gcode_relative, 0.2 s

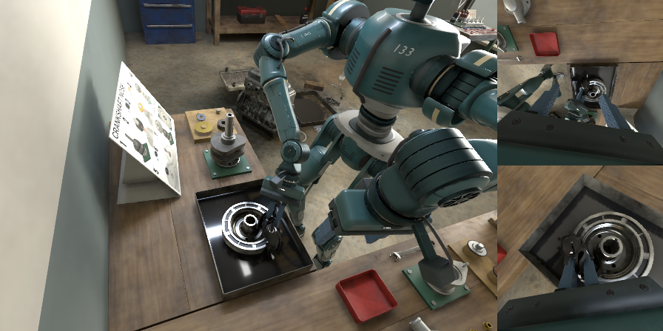R 499 149 74, 42 35 -84, 64 -77 0, 13. L 535 347 334, -8 -19 -98, 91 -42 0, 76. Base. Camera 819 443 699, -42 -58 -70, -86 49 11

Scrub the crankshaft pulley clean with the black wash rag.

T1 G91 G1 X-6.6 Y-42.8 Z0.6 A0.0 B0.0 C0.0 S7.6
